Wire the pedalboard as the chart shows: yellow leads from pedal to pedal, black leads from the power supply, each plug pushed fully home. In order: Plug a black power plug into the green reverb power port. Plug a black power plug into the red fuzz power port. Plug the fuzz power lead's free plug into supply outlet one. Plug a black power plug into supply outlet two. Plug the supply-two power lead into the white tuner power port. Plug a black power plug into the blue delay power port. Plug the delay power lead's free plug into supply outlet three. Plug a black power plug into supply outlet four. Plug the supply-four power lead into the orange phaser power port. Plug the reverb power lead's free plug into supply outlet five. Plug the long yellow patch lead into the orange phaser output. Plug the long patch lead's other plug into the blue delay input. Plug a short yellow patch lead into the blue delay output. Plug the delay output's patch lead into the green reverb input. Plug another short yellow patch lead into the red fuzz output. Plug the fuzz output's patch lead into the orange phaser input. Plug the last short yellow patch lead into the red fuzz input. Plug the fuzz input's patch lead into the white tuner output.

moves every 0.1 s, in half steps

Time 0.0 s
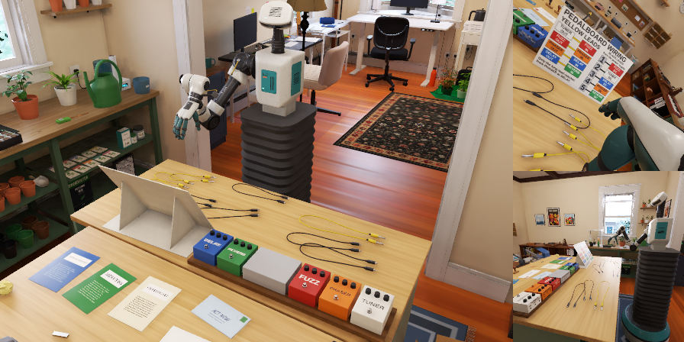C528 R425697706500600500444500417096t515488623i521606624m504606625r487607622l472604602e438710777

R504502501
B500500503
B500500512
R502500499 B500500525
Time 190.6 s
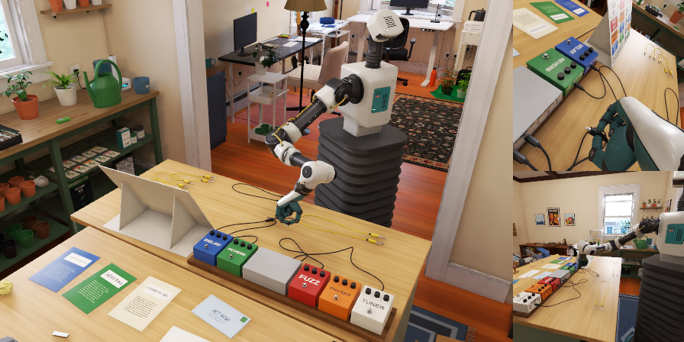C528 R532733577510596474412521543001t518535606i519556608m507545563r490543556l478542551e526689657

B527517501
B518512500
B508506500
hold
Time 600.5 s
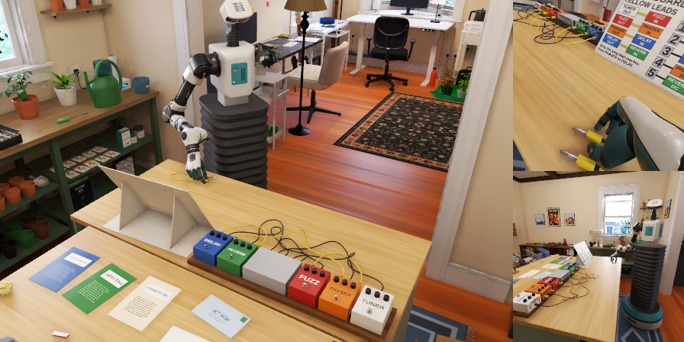C528 R438758706537593495486501401010t515529624i515564626m507544574r490540566l479539559e388716805

Ri500494500
Rt500504500i500493499
Rt500503500i501493499
Rt500504500i501493499
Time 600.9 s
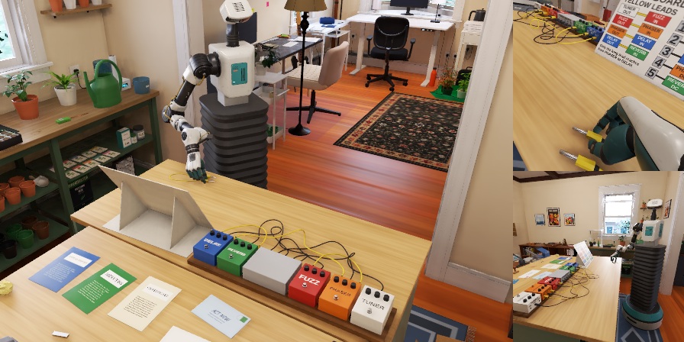C528 R438758706537593495486501401003t515533624i516559626m507544574r490540566l479539559e388716805

Rt500502499i500497499
Rt500506498i501493497m500500498r500500498l500500499
R502504501t501511496i502488495m500500497r500500497l500500497
R502498501t501514495i502485494m500500497
R502492499t501514495m500500497r500500497l501500497
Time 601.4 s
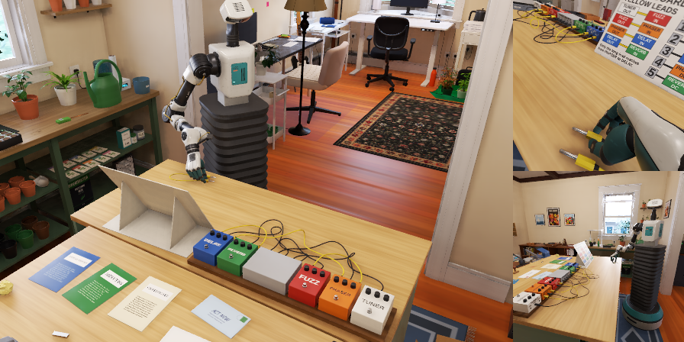C528 R437758706537593496486501401002t515534624i516557625m507544571r490540563l479539557e388716805

R504486499t501509497i502490497m500500497r500500497l501501498
R504484499t501505499i501494499m500500497l501501498
R504482501m500500497r500500497l500500498
R502482499i501494498m500500497r500501497l500500498
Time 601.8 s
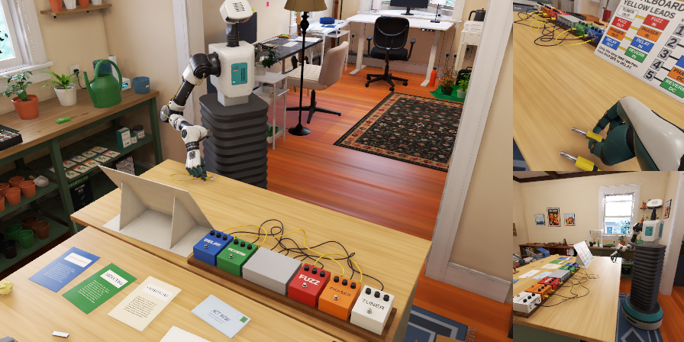C528 R438755706537593496486501401003t515533624i516557626m507544568r490540560l479540554e386715804

R502484499m500500497
R502488499
R504492499t501507498r500501499l500501499
R504496499
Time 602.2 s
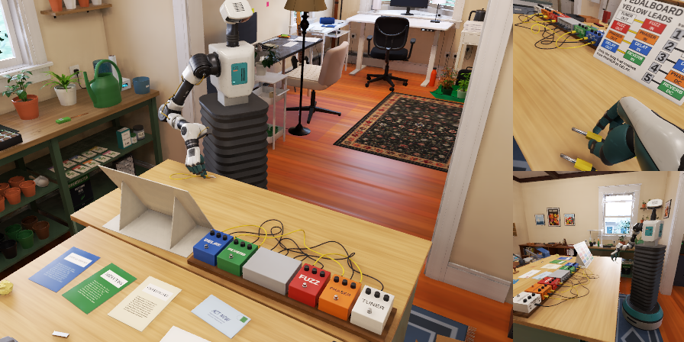C528 R437752706537593496486501401003t515533624i516557625m507544565r490541558l479540553e384713803

hold
hold
hold
hold
R502502501
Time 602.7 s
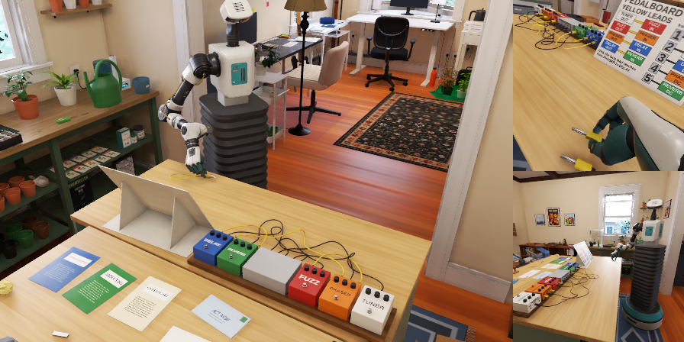C528 R438751706537593496486501401003t515533624i516557625m507544565r490542558l479541552e384713803

R500502500
R500502500
hold
hold
hold
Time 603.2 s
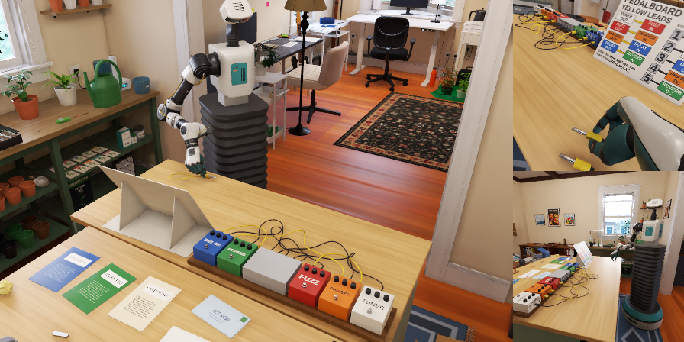C528 R437751706537593496486501401003t515533624i516557625m507544565r490542558l479541552e383713802

R503496497
R504486493500502500500
R505468485
R506452479499504498500
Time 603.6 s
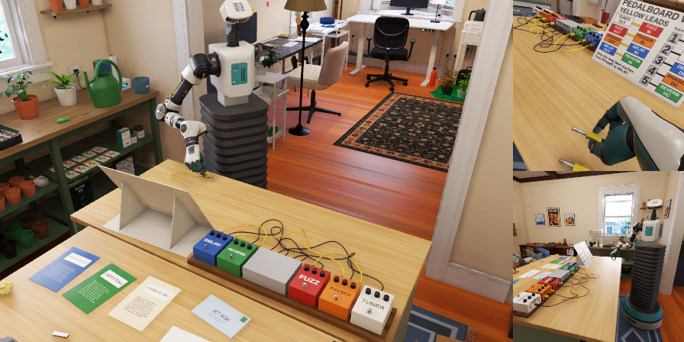C528 R437747704537593495485501401003t515533624i516557625m507544565r490542558l479541552e381712800

R508438473497510495500
R512434468496516493500
R514432467497522491500
R515432465495526490500
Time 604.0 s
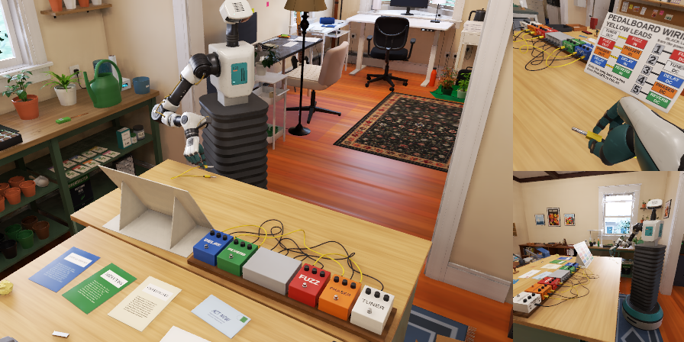C528 R439734698541590489473500404003t515533624i516557625m507544565r490542558l479541552e378710792

R515430465495528488500
R513432462493528488500
R515430463493528488500
R515432465493528488500
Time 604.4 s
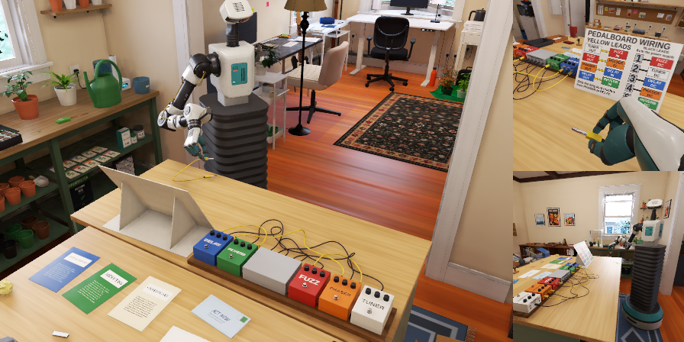C528 R441719691546586476455499411003t515533624i516557625m507544565r490542558l479541552e387716784

R517432465493528488500
R514432467493528488500
R515432471491528487500t502507498r500501500
R514430475487528488500
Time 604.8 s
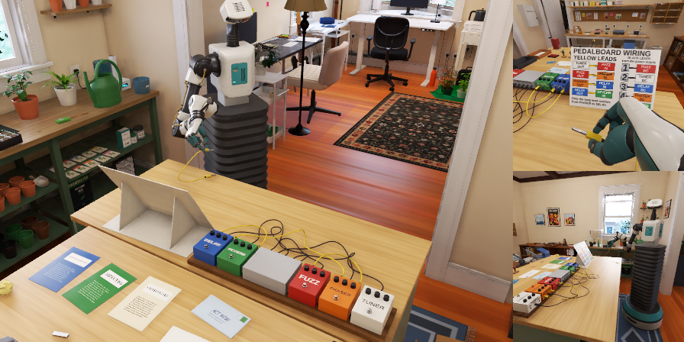C528 R443705684548580463439500421002t516533624i516557625m507544565r490542557l479541552e405723774

R511430478483528487500m500500499
R510430482483526487500i500495498
R509430484481528486500
R509430484481528486500t501506498
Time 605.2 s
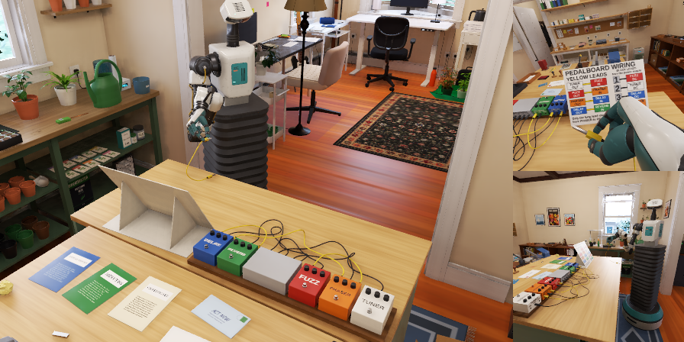C528 R444692680547571447427497432002t516534624i516558625m507544564r490542558l479541552e425726767

R509430484481528486500t501507498i501493498
R509428484481528486500t501506498i501494498r500500499
R511428485481526486500t500506499
R511426485481526486500
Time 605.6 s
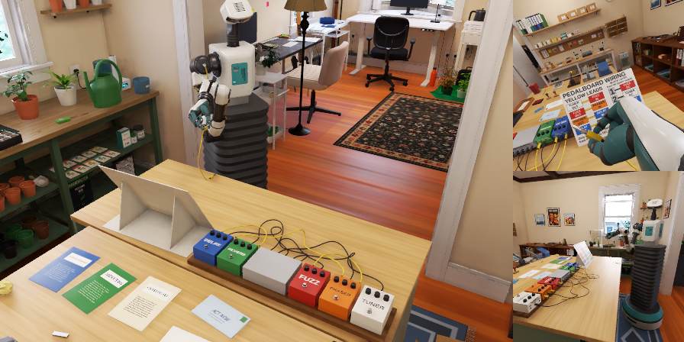C528 R446676675541558429414498449002t516534624i516558625m507544564r490542557l479541552e445722760

R508426486481526486500
R507428490481524488500
R506436495480518490500
R506442502482514490500
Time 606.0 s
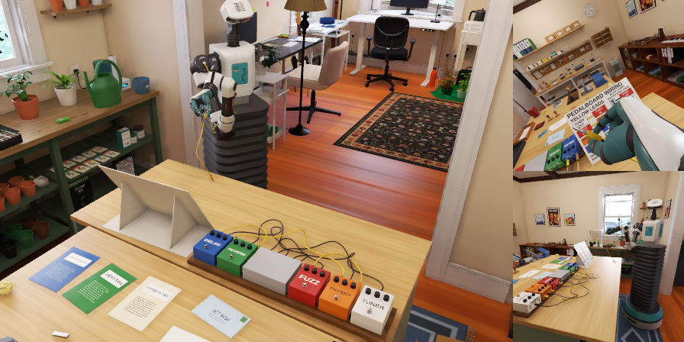C528 R447661673534545417407500462002t516534624i516558625m507544564r490542557l479541552e459715754

R503458503485510493500
R503472503
R501484502496502499500
R501488502
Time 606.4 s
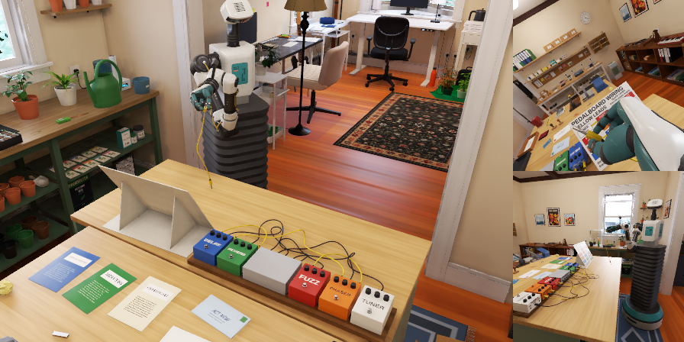C528 R447656673532540414406500465002t516534624i516558625m507544564r490542557l479541552e464712752

R501492502498500499500
R501492502
R503492503
R503492503
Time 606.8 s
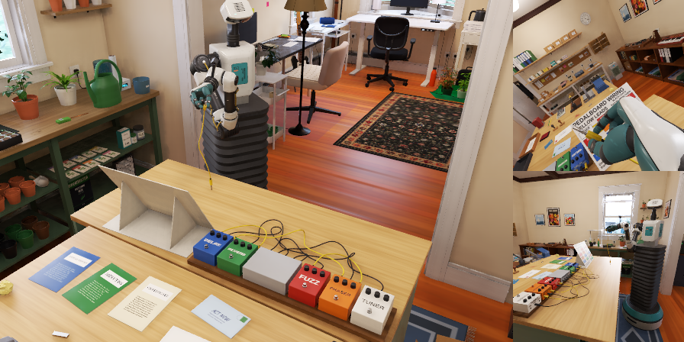C528 R447654672532539414406500465002t516534624i516558625m507544564r490542557l479541552e464711751

R503494503
R501492502
R501492502
R501492502
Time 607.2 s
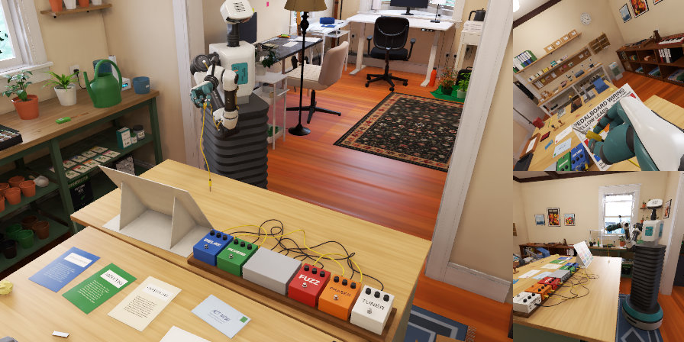C528 R447652672532539414406500465002t516534624i516558625m507544564r490542557l479541552e465710749

R501494502
R501492502
R501490502
R503486503
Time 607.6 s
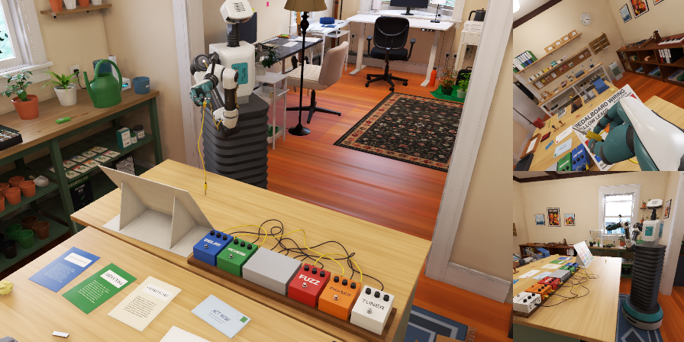C528 R447650672532539414406500465002t515534624i516558625m507544564r490542557l479541552e465708748

R503484503
R503484505
R501486504
R501490502
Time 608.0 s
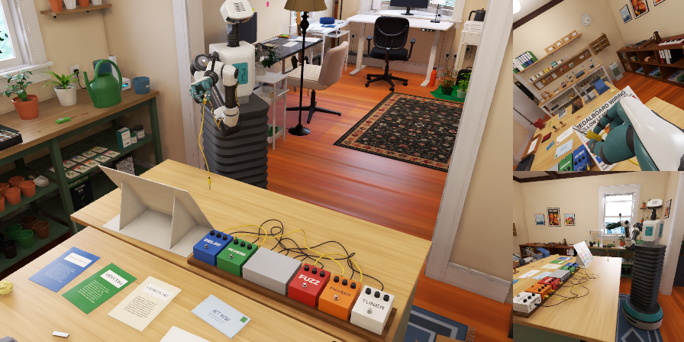C528 R447647672532539414406500465002t515534624i516558625m507544564r490542557l479541552e466706745

R501494502
hold
hold
hold
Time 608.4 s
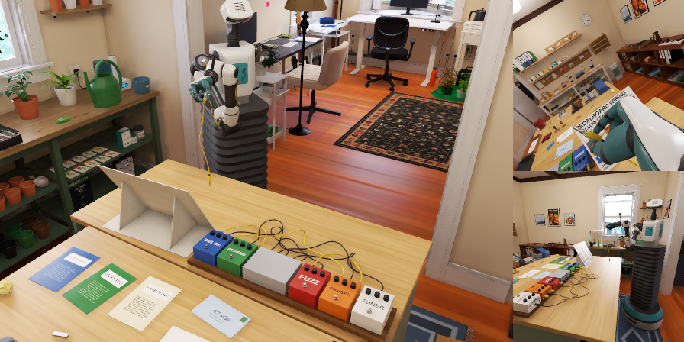C528 R447646672532539414406500465002t515534624i516558625m507544564r490542557l479541552e466705744

hold
hold
R502500507
hold
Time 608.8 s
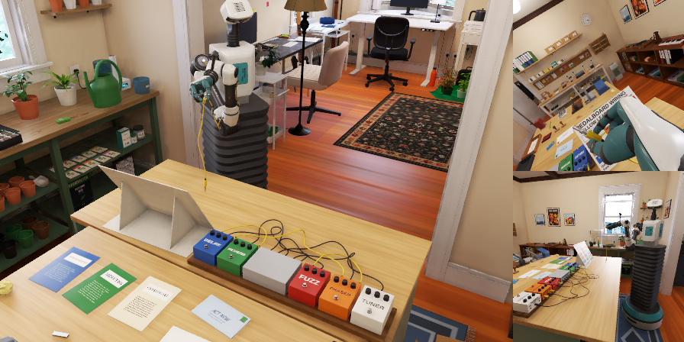C528 R447646673532539414406500465002t515534624i516558625m507544564r490542557l479541552e467705744

hold
hold
hold
hold
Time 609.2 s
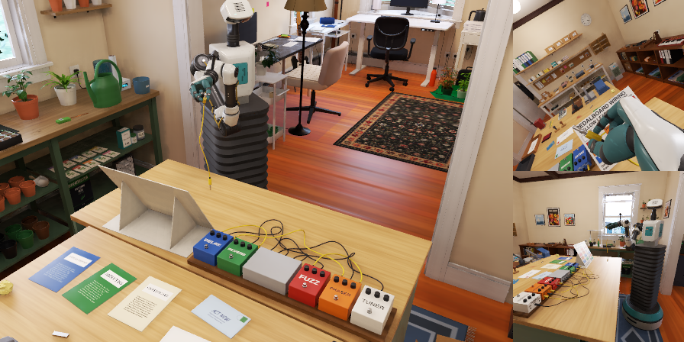C528 R447646673532539414406500465002t515534624i516558625m507544564r490542557l479541552e467705744

hold
B501501500
B504502500
B507505500
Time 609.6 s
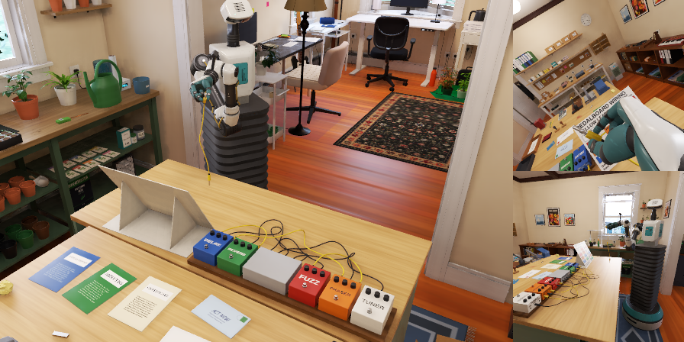C528 R447646673532539414406500465002t515534624i516558625m507544564r490542557l479541552e468705744

B511507500
B515510500
B518512500
B521514500
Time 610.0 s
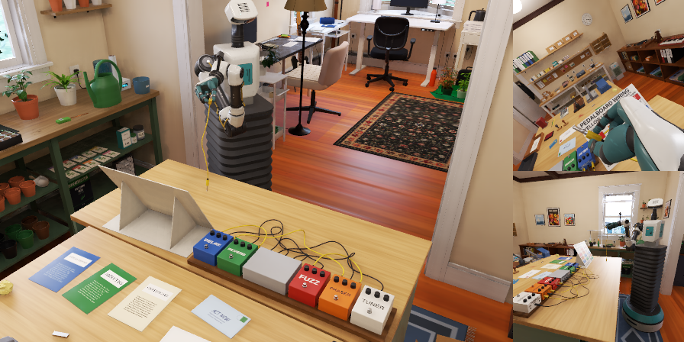C528 R454646669532539414406500465002t515534624i516558625m507544564r490542557l479541552e474705741

B525516500
B528518501
B530520501
B533522500
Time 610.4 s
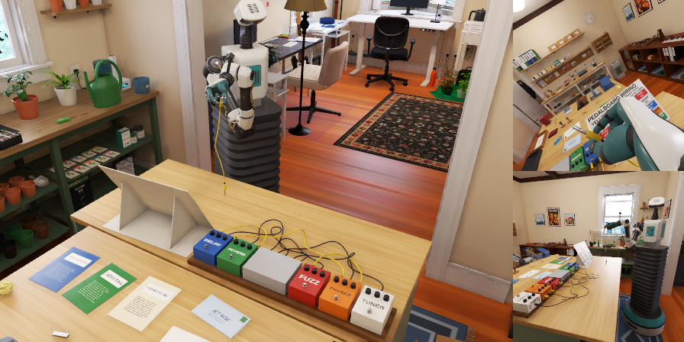C528 R464646662532539414406500465002t515534624i516558625m507544564r490542557l479541552e485705734

B537524500
B539526500
B541527501
B544529501
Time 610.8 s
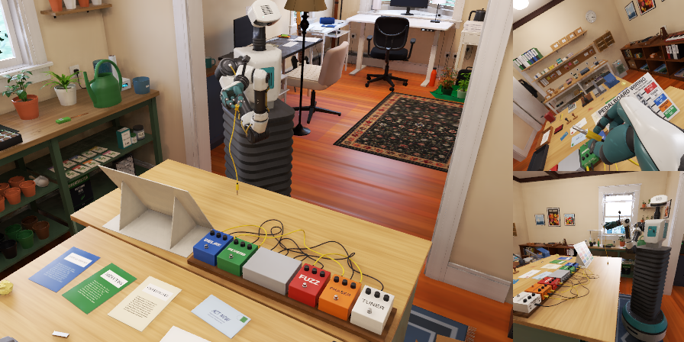C528 R480646652532539414406500465002t515534624i516558625m507544564r490542557l479541552e500705724

B547530501
B548531500
B550532500
B551534500
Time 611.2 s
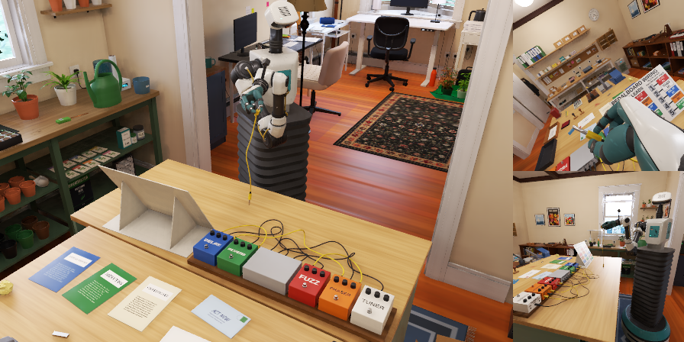C528 R503646638532539414406500465002t515534624i516558625m507544564r490542557l479541552e520705711

B552534501
B554535501
B554535501
B555536500
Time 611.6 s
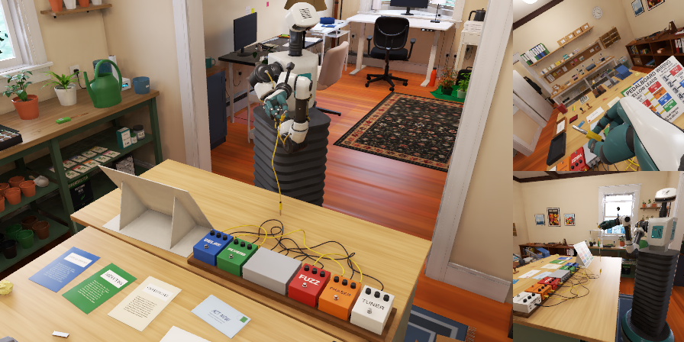C528 R525646624532539414406500465002t515534624i516558625m507544564r490542557l479541552e542705697

B555536500
B556537500
B555537501
B555536501
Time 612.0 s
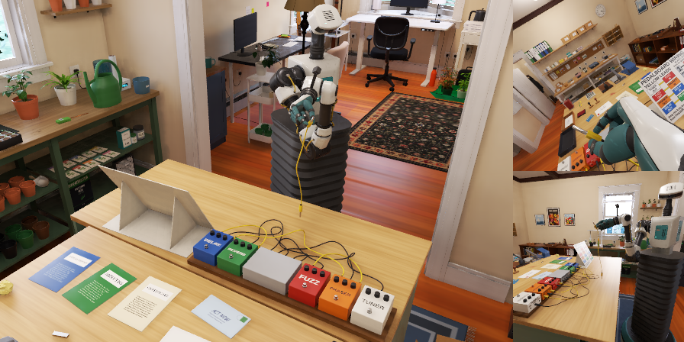C528 R549646609532539414406500465002t515534624i516558625m507544564r490542557l479541552e565705683

R501500504 B555536501
B555536500
B552534500
B552534500
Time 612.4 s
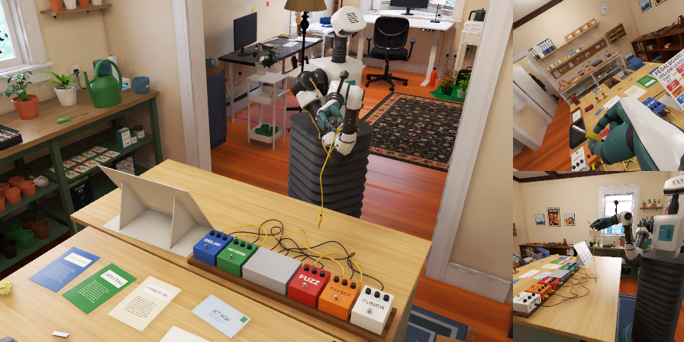C528 R568646597533539414406500465002t515534624i516558625m507544564r490542557l479541552e588705669

B550533501
B549532501
B547531501
B546530500
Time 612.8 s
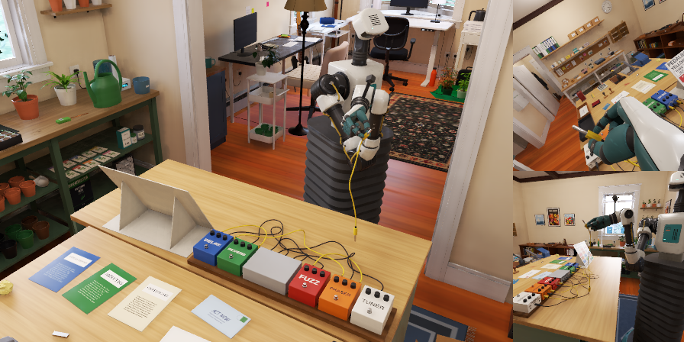C528 R592646583533539414407500464002t515534624i516558625m507544564r490542557l479541552e608705656

B543528500
B541526500
B538525501
B535523501
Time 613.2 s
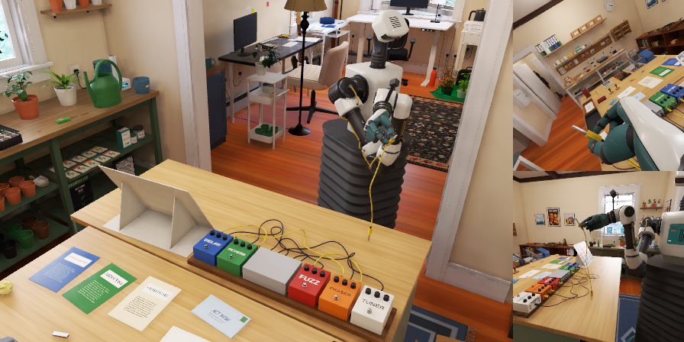C528 R608646573533539414407500464002t515534624i516558625m507544564r490542557l479541552e625705645

B533522500
B530520500
B527518500
B523515500
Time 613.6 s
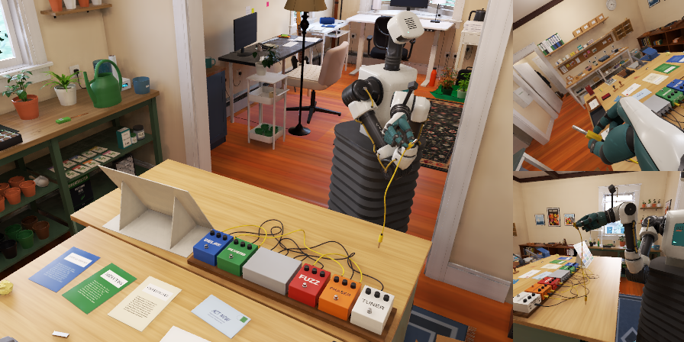C528 R620646566533539414407500464002t515534624i516558625m507544564r490542557l479541552e638705638

B520513500
B517511500
B513509500
B510506500
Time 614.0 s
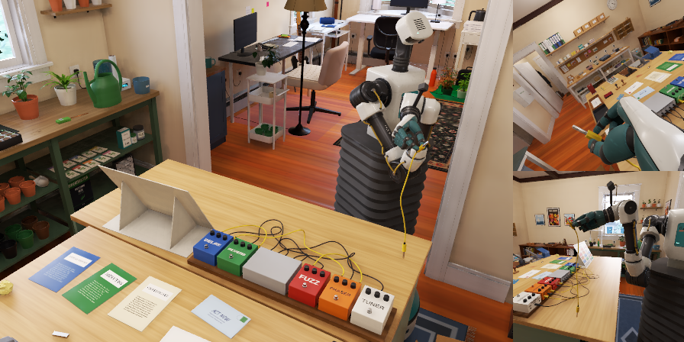C528 R627646561533539414407500464002t515534624i516558625m507544564r490542557l479541552e645705633

B507504500
hold
hold
hold
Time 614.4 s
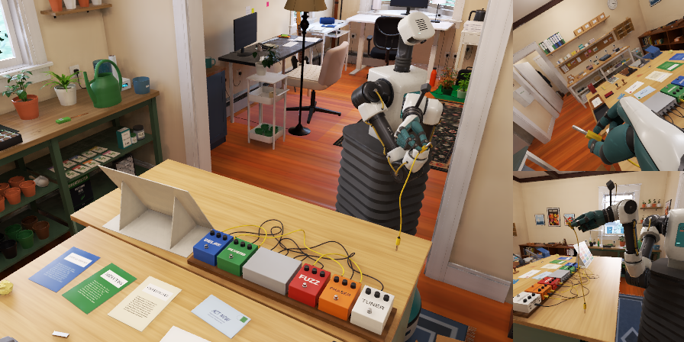C528 R628646560533539414407500464002t515534624i516558625m507544564r490542557l479541552e647705632

hold
hold
hold
hold
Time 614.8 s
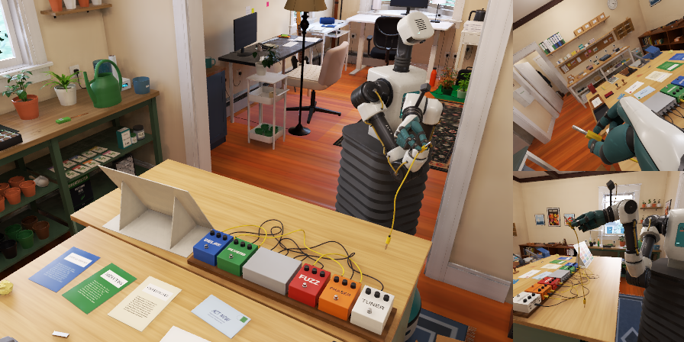C528 R628646561533539414407500464002t515534624i516558625m507544564r490542557l479541552e647705632

R501502502
R500508500
R497516495
R491526495500502500500
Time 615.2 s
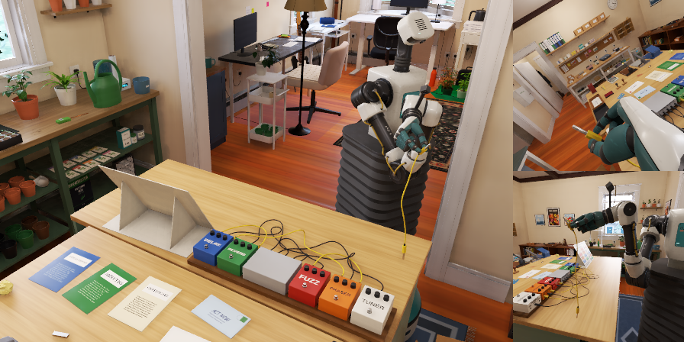C528 R628648559533539414407500464002t515534624i516558625m507544564r490542557l479541552e646706633

R479532500500504500500
R463532504500508500500
R448528505500510500500
R438524504500512500500
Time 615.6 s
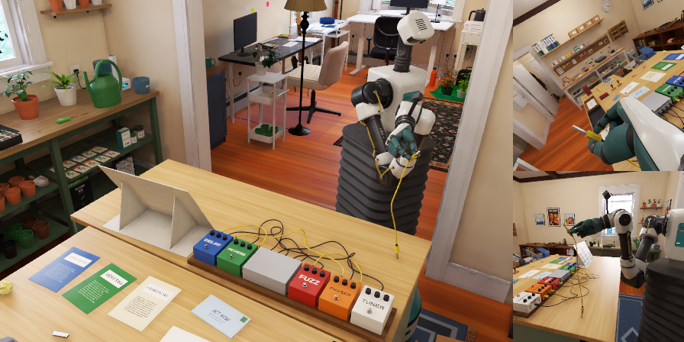C528 R620654559528539412405500469002t515534624i516558625m507544564r490542557l479541552e635712634

R434522503502514501500
R434524505502514499500t500507498i501495499
R436528506504514499500
R436532504504516501500
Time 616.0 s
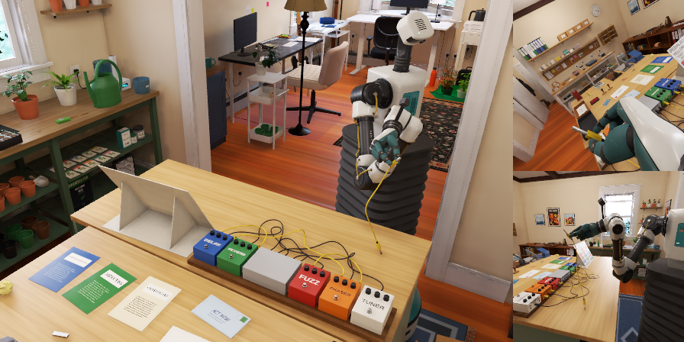C528 R606659560520541411402501478002t515534624i516558626m507544564r490542557l479541552e612716633

R439534502504516501500t501507498i501493498
R441536503504516499500
R443538504506516500500
R443540504506518500500t501508498i501492498
